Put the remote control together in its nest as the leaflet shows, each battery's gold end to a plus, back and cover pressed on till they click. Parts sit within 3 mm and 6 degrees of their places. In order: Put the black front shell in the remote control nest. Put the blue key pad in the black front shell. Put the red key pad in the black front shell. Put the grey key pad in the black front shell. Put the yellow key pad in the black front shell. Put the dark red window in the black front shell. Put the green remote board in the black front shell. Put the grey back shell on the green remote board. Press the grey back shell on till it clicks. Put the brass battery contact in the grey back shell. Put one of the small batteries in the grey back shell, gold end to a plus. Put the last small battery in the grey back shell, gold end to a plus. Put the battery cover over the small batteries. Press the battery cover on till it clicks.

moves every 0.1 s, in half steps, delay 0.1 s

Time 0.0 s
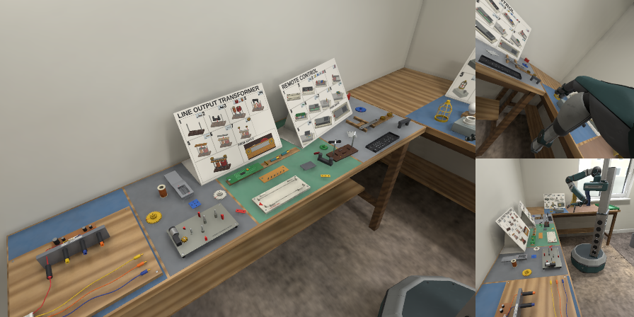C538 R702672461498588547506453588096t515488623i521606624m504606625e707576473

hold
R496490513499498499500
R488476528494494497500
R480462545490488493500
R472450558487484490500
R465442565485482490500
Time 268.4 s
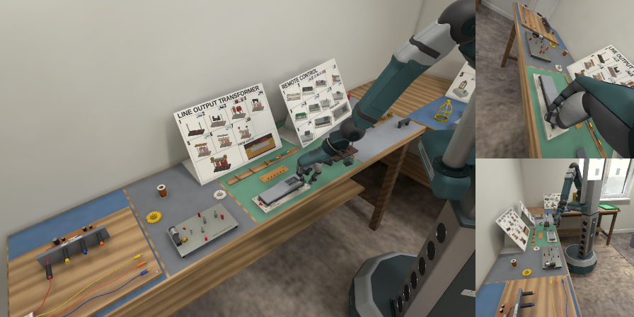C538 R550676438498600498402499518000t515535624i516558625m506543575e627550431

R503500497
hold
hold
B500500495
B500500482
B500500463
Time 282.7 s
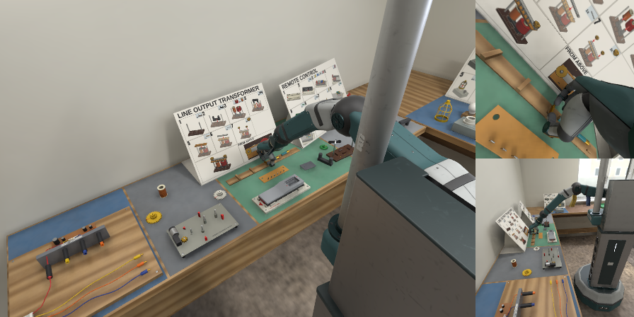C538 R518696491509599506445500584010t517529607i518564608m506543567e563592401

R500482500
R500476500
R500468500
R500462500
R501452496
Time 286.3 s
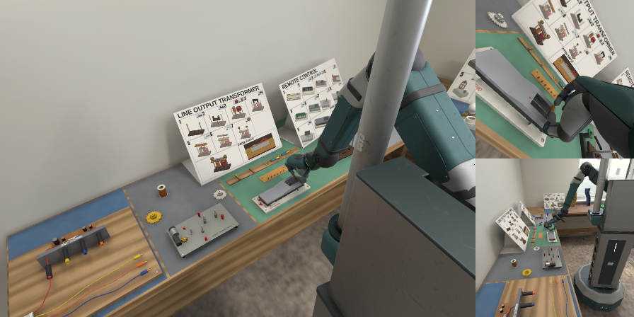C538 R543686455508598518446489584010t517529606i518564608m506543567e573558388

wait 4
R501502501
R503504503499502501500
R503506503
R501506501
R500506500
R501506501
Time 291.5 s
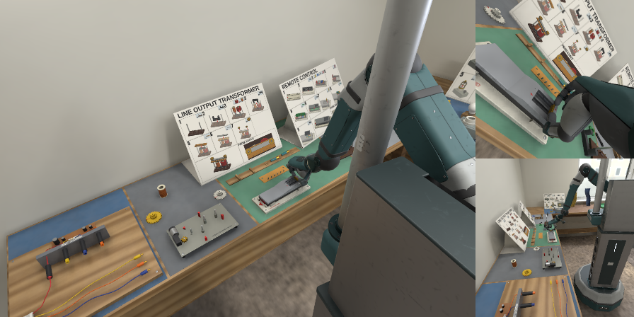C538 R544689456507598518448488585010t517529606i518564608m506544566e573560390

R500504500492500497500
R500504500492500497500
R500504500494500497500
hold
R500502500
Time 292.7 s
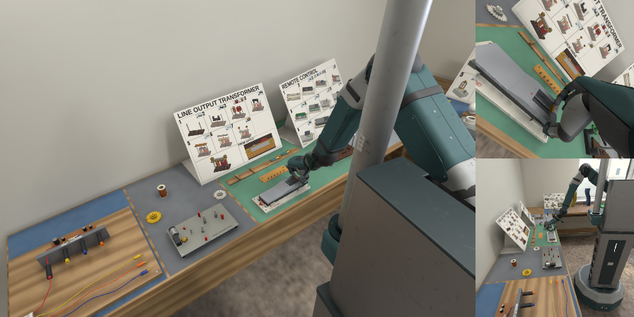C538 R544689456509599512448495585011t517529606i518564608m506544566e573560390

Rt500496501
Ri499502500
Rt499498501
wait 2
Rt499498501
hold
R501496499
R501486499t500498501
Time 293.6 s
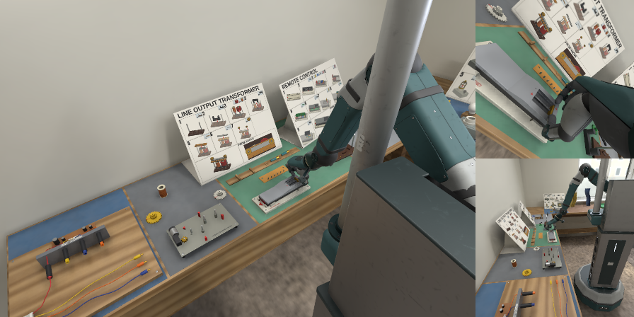C538 R544689456509599512448495585017t516525606i517569608m506544566e573560390

R500474500t500499500m500500501
R499464501t501501500m500499504
R500468500m500499505
Rm500500505
R500496500m500500504
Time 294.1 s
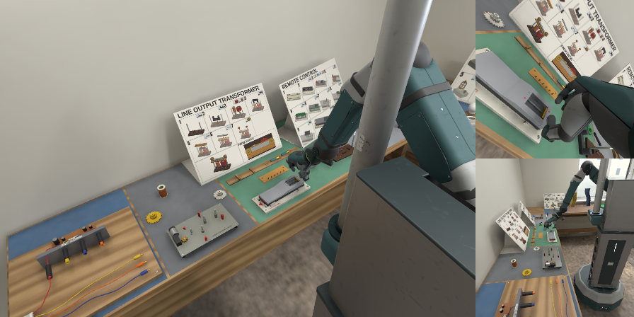C538 R544683456509599512448495585017t516524606i517569608m506543570e574556387

hold
hold
hold
R496486513t501505500i501495500
R490474527499500499500
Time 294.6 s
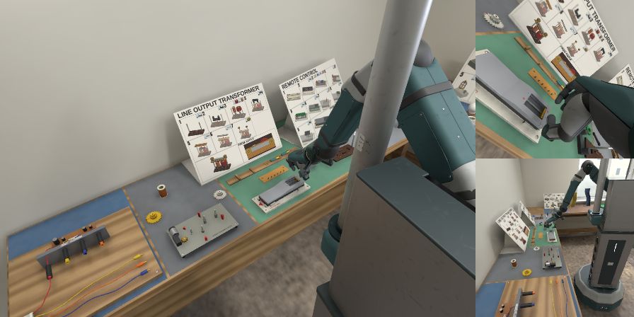C538 R544683456509599512448495585016t517525606i517569608m506543574e574555386

R482472548i501495500
R475482566496500499500i500497500
R468488582494502500500t500501500
R465490584494502500500t500498500
R468492579t500500499i500497499m500500499
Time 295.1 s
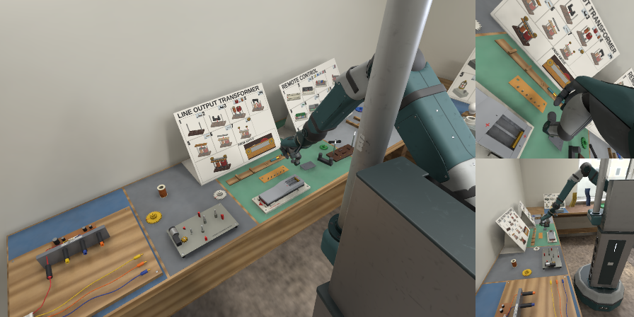C538 R538677472510599508448498586008t518530606i518563608m506543574e573559389

R474494568497500500500t500501500i500499500m500500501
R484496541t500502499i500498499m500500499
R494498514500500500500t500501500i500501500m500500501
hold
hold
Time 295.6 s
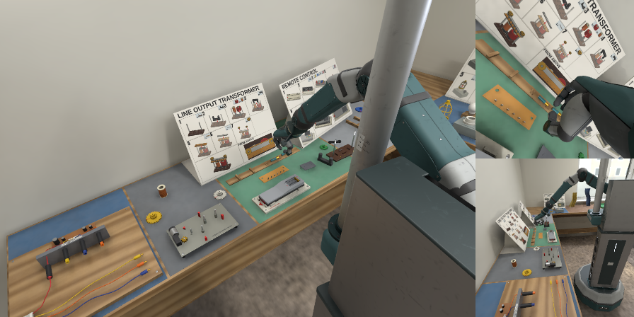C538 R534676483511599506449501586006t517531606i518562607m506543574e571567394

R501500501 B501500501
B509500507
B522500515
B531501521
B529501519
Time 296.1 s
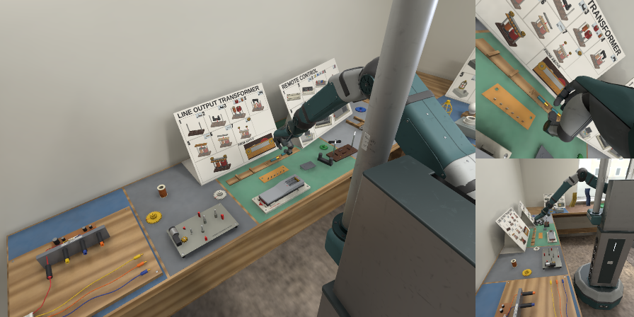C538 R535676484511599507446500584007t517531606i518562607m506543574e576567397

B516500511
hold
hold
hold
hold
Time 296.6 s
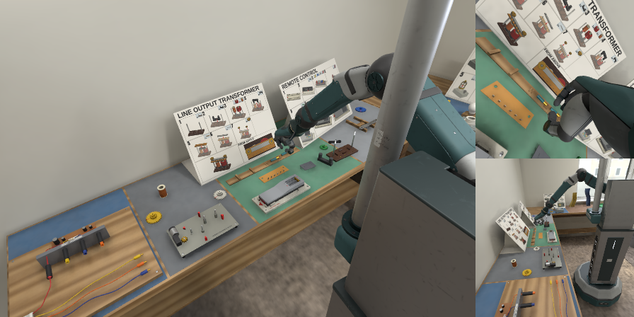C538 R535676485511599507444500583007t517531606i518562607m506543574e578567398

hold
hold
hold
hold
R493506524
R484512549500502500500
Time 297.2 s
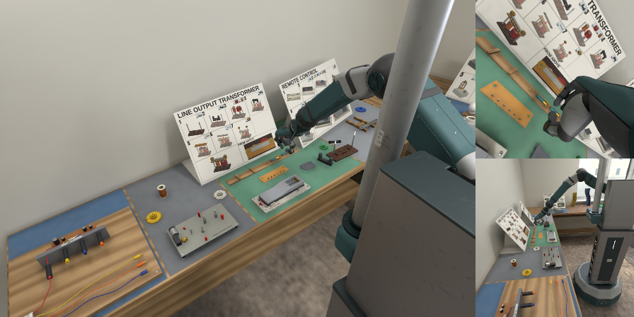C538 R536676485511599507444500583007t517531606i518562607m506543574e578567398

R477522565499502501500
R475528563
R481540544501502501500
R487550521
R491550503501500501500
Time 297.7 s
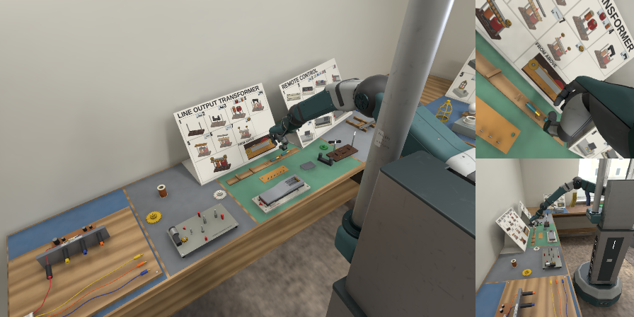C538 R531683498511599506445501584007t517531606i518562607m506543574e575583405

R494542497
R497524497
R499508499
hold
hold
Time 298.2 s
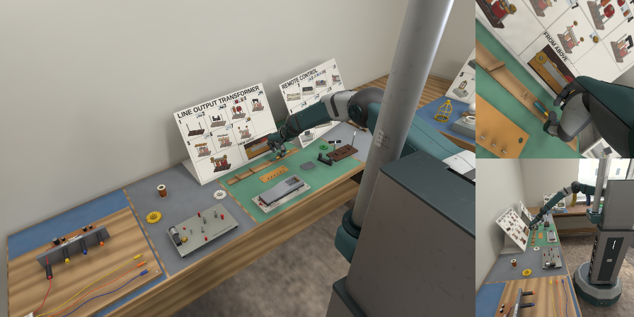C538 R529691499510599506445500584007t517531606i518562607m506543574e574590407

R500500500
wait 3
R499512499
R497522497500498500500
R497526497
R499520499501498499500
R500518500
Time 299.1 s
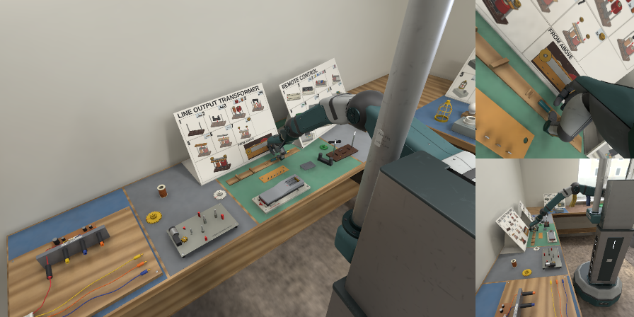C538 R529695498510599506445500583007t517531606i518562607m506543574e573592407

R500516500500500500500
R500510500
hold
hold
Rt500505500i500496500
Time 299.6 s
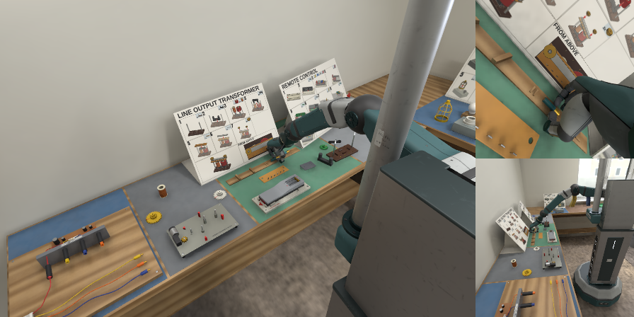C538 R529698498510599507444500583007t517531606i518562607m506543574e573595408

hold
Ri500496500
Rt500502500i500496500
Rt500498500i500496500
Ri500499499m500500499
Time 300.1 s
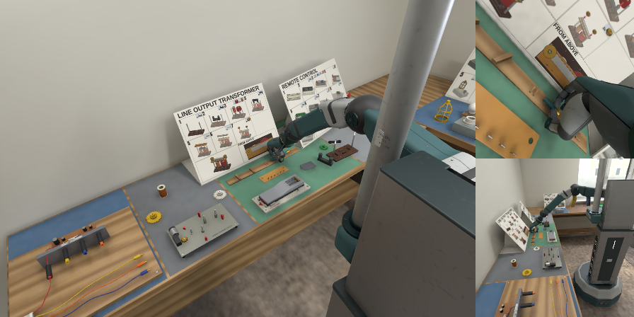C538 R529698498510599507444500583000t517536606i518558608m506543574e573595408

Rt500501498i500498498m500500497
Ri500499499
Rt500504499i500498500m500500497
Rm500500497
Rm500500497
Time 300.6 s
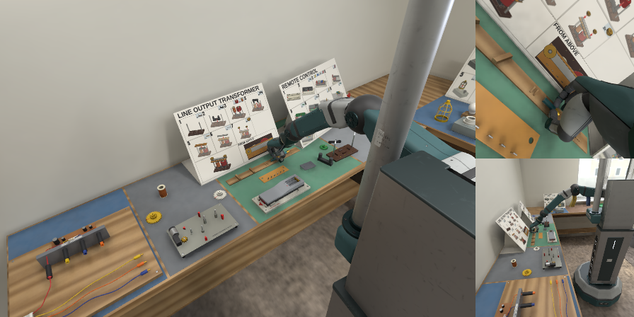C538 R529698498510599507444500583000t517535605i519557607m506543571e573595408

Rt501503499i501497499m500500497
Rm500500497
R500500500m500500497
R500498500i500497499m500501498
R500496500
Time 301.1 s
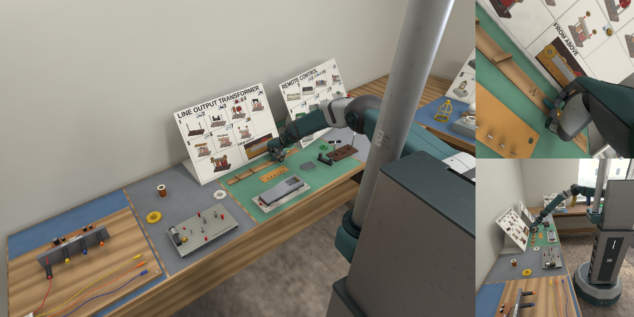C538 R529698498510599507444500583000t518536606i519556607m506543566e573595408

R500492500
R500486500
R500478500
R501470501
R501466501
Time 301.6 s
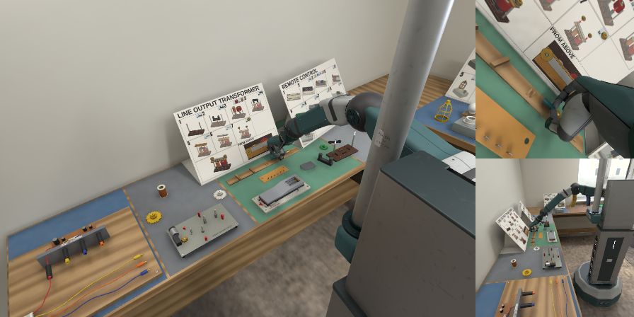C538 R529695499510599507444500583000t518536606i519556608m506544565e573593407

R501460499
R500452497
R507448487501498499500
R517448472501496499500
R527458454503496497500
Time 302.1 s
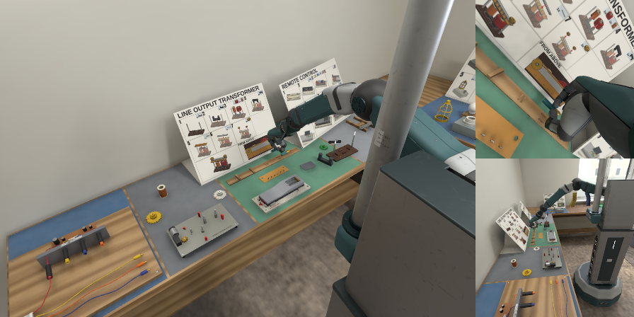C538 R530682496511599508443500582000t518536606i519556608m506544565e575580404

R536472440503494494500
R542484428504492493500
R545490420504490493500
R546494413504490493500
R548494414504492493500
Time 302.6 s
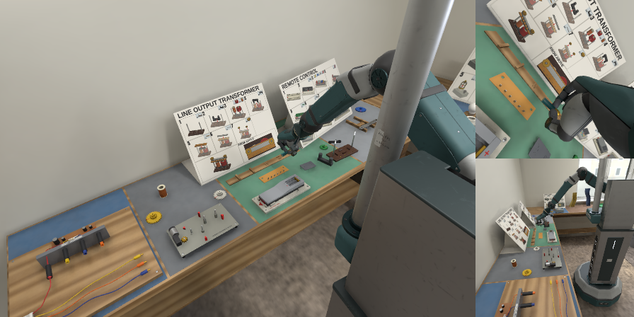C538 R540677480514598513438499579000t518536606i519556608m506544565e579565397

R546494419504492493500
R542494426504492493500
R530496445503494494500
R514498475
hold
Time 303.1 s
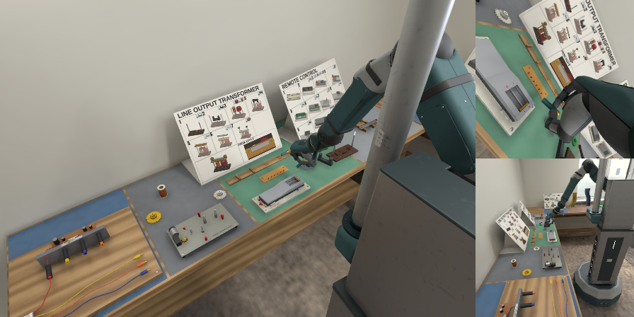C538 R549676462518597518433498574000t518536606i519556608m506544565e583552388

hold
R500500500
B496500498
B484500492
R499500499 B468500484
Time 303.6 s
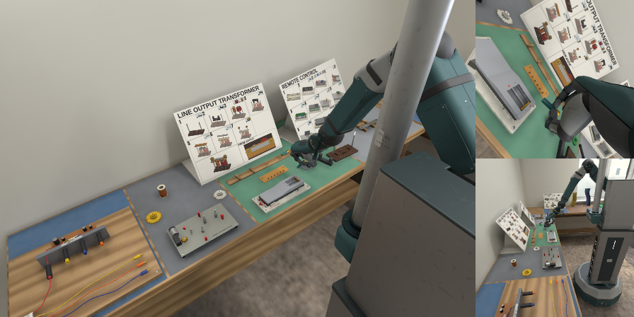C538 R549676462518597518433499574000t518536606i519556608m506544565e583552388

B454501475
B447502471
R503500500 B447502471
B454501477
B466501484
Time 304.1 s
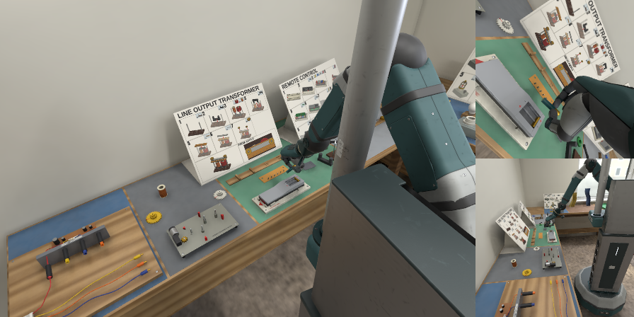C538 R538676455520597516440499580000t518536606i519556608m506544565e567552380

R501500501 B483501491
hold
hold
hold
R496498499500500500500
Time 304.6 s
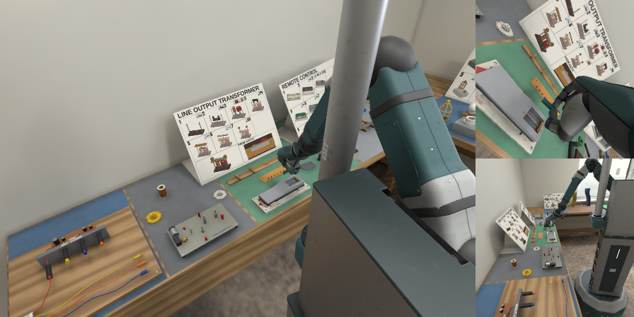C538 R536676454520597516442499581000t518536606i519556608m506544565e561552377

hold
Ri501496498m500500499
hold
hold
R518510507500504500500 B500500500
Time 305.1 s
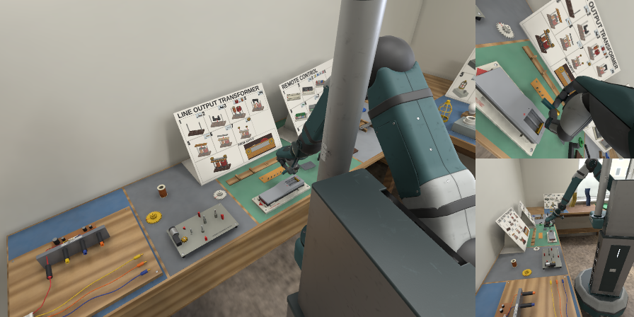C538 R535676454520597516441499581000t518536606i519556608m506544564e561552377

R534522515497508500500
R532534513
R520540506499504499500
R508540500
R500534500
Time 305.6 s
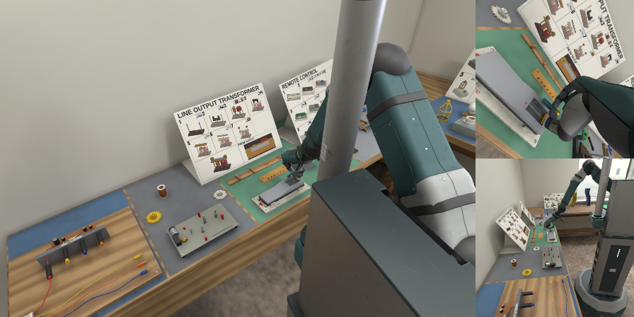C538 R541683456521597513445500583000t518536606i519556608m506544564e562556381

R497520497
hold
R499500499
hold
R500500500500500500500
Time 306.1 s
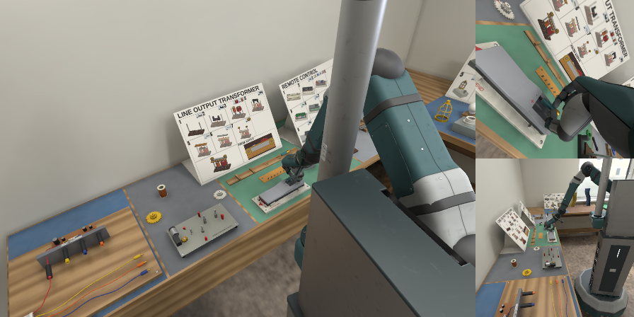C538 R541687456521597513445500583000t518536606i519556608m506544564e561559383

hold
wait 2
R497500500
R496502499499500499500
R496504499
R497506500
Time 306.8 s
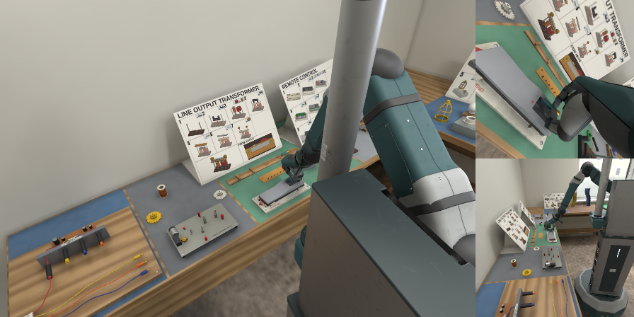C538 R540687456521597513445501583000t518536606i519556608m506544564e561560383

R499506499500500500500
R499504499
R499502499
R497502497
R497502497
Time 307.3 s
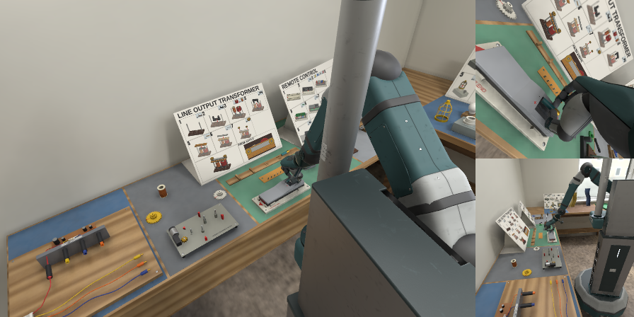C538 R540688456521597513444501583000t518536606i519556608m506544564e561560384

R497502497
R499502499
hold
R500502500
R500504500
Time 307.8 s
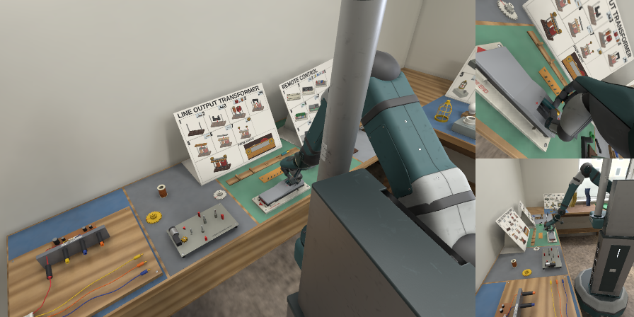C538 R539689455520597513444501583000t518536606i519556608m506544564e561561384

hold
hold
hold
Rt500501500i500498499
Rt500501500i500500501
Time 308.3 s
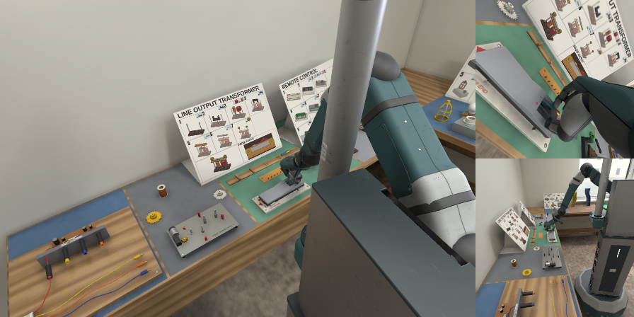C538 R539689455520597513444501583000t518535606i519555607m506544564e560561384

Rt500498500i500502500
Rt500496501i500504500
hold
R501502499t500499500
Ri499503501
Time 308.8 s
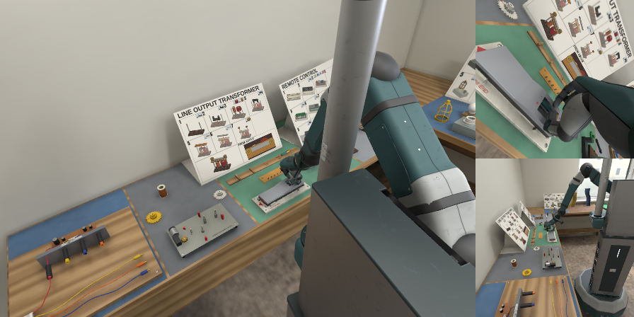C538 R539689455520597513444501583005t518532607i519558606m506544564e560561384

Rt500501499
Ri499503501
Ri500503502
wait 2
R500496500
R500486500
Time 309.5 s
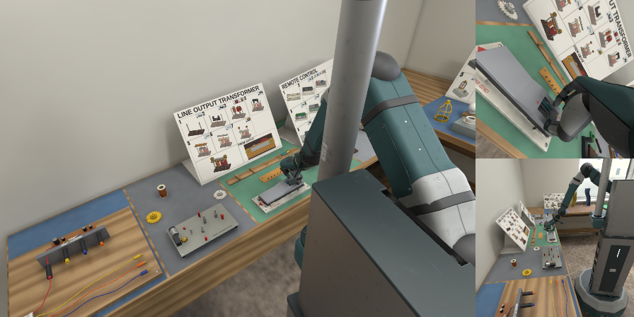C538 R539689455520597513444501583005t518533606i519560607m506544564e560561384

R500474500i499502501m500500501
R500464500500500500500i500501500m500499505
R500468500i500500499m500500506
Rm500500506
R500496500t500499500m500500505
